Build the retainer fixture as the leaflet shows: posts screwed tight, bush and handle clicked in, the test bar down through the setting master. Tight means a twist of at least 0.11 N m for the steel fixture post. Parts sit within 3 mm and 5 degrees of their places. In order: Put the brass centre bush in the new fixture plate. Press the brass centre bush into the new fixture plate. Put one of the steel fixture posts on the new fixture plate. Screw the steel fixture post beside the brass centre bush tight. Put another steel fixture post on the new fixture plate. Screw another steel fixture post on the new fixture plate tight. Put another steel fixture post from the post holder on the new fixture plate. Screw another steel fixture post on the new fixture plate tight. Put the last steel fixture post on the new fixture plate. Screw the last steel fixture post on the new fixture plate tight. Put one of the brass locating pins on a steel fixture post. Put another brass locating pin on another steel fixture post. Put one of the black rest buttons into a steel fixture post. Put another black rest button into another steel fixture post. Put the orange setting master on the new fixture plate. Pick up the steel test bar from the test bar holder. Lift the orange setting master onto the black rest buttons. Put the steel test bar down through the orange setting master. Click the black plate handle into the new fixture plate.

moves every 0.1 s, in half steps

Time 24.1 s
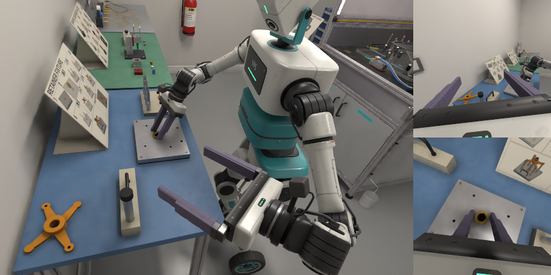C539 R465665449461588475446500584048e508632535 L499588336418507557557498582128e597631336

R502504501
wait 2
R500500500500500500460
R500500500500500500460
R500500500500500500460
hold
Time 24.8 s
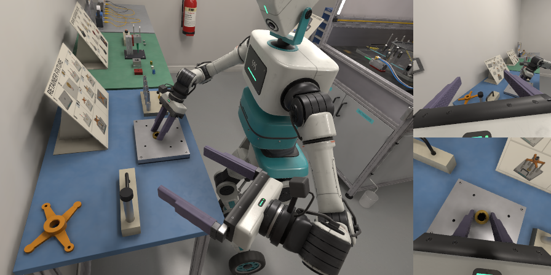C539 R465666450461588475446500584044e508632535 L499588336418507557557498582128e597631336

hold
R500500500500500500490
R500500500500500500490
R500496500500500500490
hold
hold
R500494500
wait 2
R500500500
hold
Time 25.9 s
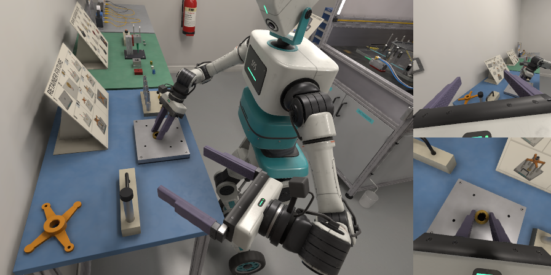C539 R465666450461589475446500584041e508632535 L499588336418507557557498582128e597631336

hold
hold
R500500500500500500510
R500500500500500500508
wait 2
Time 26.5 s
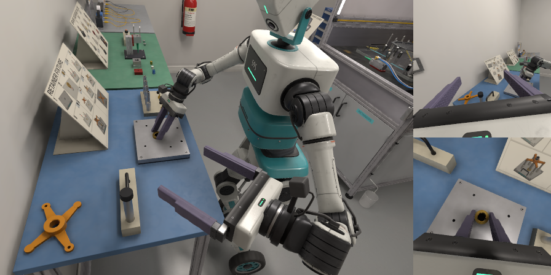C539 R465666450461588475446500584050e508632535 L499588336418507557557498582128e597631336

hold
hold
R501494503501498498500
R497474512503492497500
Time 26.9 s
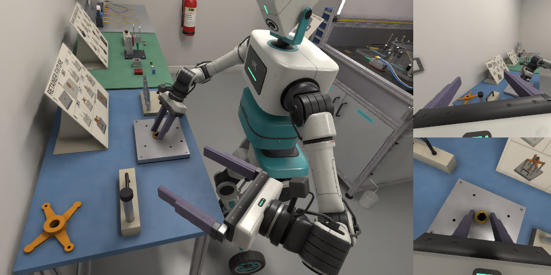C539 R465664450462589475444500583049e508632535 L499588336418507557557498582128e597631336

R491456525504486495500
R484452541507476490500
R479452558510468487500
R476450570512466488500
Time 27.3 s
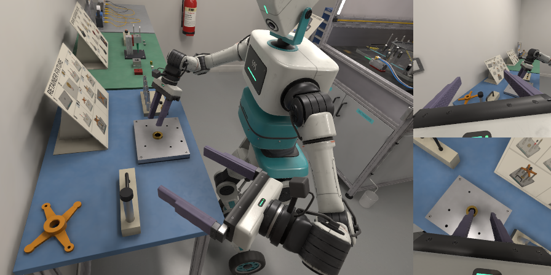C539 R461654460473593474429500571049e504624541 L499588336418507557557498582128e597631336

R473450576512466488500
R472450579514466489500
R471450581513466490500e486432537
R471450581515466491500e487418540
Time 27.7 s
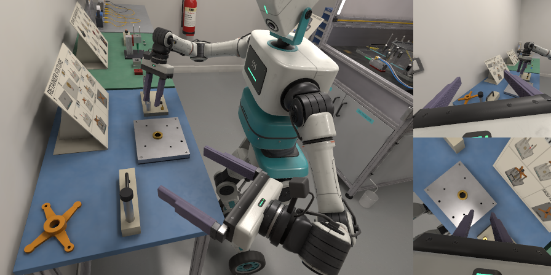C539 R455643478487597478413500550049e501611549 L499588336418507557557498582128e597632336

R471450581515466491500e489414535
R471456577514466493500e491418525
R473472571516466494500e495438515
R481504557517466497500e495468502
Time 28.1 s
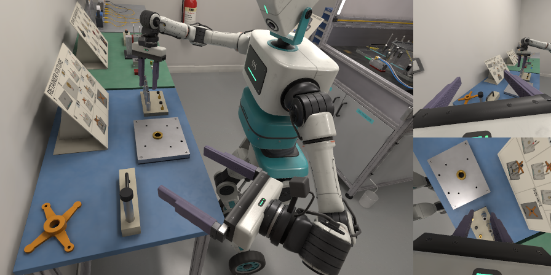C539 R449635494497599487403500526049e499594555 L499588336418507557557498582128e597631336

R487536538517466497500
R493564521516468498500
R498576510515470500500
R500566504511476500500
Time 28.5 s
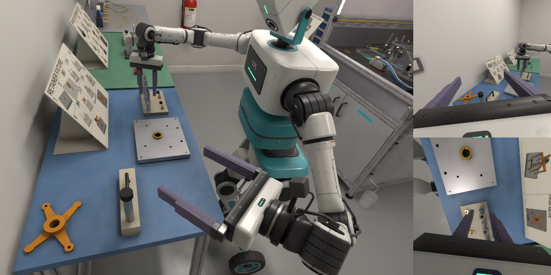C539 R448649498500600498400500502049e498596553 L499588336418507557557498582128e597631336

R501546503507484499500
R500522500
hold
hold
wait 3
